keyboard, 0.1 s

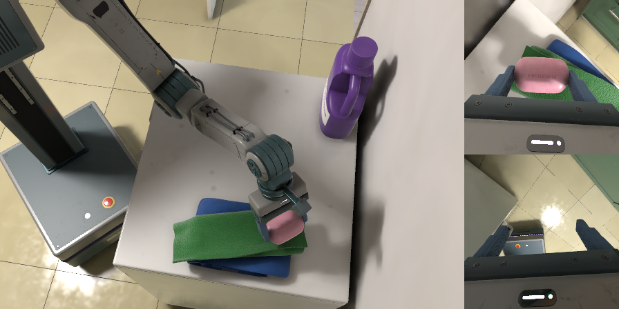R -388 1003 -61, 0 100 0, -81 0 -59, 110. L 114 954 258, 21 91 -37, -88 1 -48, 83. Camera 1922, 0 91 41, 100 0 0

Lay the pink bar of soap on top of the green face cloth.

L> a13 r1 e4 x10
